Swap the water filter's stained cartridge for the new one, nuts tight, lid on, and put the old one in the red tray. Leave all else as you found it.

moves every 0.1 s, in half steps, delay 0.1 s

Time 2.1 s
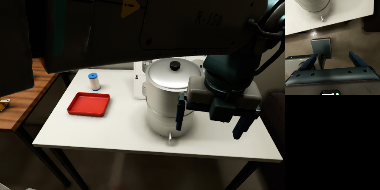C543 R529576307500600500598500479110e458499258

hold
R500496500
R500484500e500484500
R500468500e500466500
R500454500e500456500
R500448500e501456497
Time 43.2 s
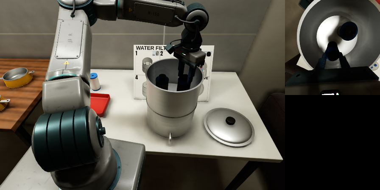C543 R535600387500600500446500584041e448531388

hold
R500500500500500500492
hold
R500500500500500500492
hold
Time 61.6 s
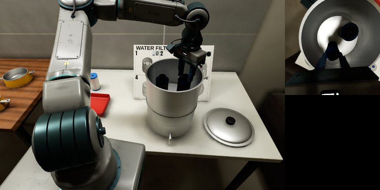C543 R535600387500600500446500584040e448532388

hold
R500500500500498500492
hold
R500500500500500500492
hold
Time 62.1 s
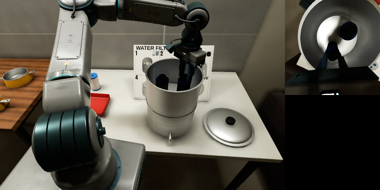C543 R535600387500600500446500584028e448532388

R500500500500500500492
hold
R500500500500500500492
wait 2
R500500500500480500500
R500500500500454500500
R500500500500428500500e500478490
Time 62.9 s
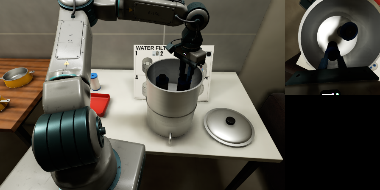C543 R535600387500600500438500578028e448530387

R500500500500410500500
R500500500500402500500e503466483
R500500500500398500500
R500500500500398500500e506464481
R500500500500398500500
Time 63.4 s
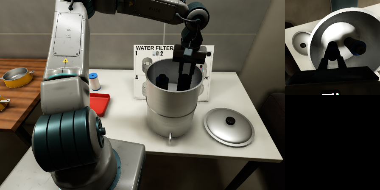C543 R535600387500600500400500504028e450521383

R502500499500398500500
R502500499500400500500e511462478
R500500500500400500500
R500500500500398500500e514464474
R500500500500398500500
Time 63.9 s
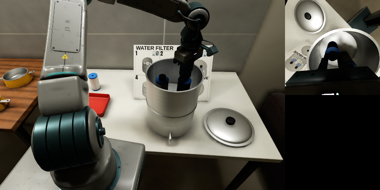C543 R535600387500600500437500422028e453511376

R501500502500398500500
R501500502500398500500e521466471
R501500502500398500500
R501498502500400500500
R501500502500400500500e523470470
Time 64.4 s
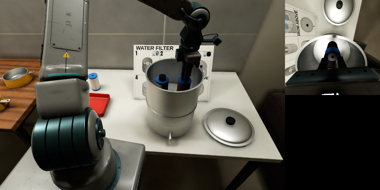C543 R535600387500600500526500404028e459501368

R501500502500398500500
R501500502500398500500
R501500502500398500500e524478471
R501500502500398500500
R501500502500398500500
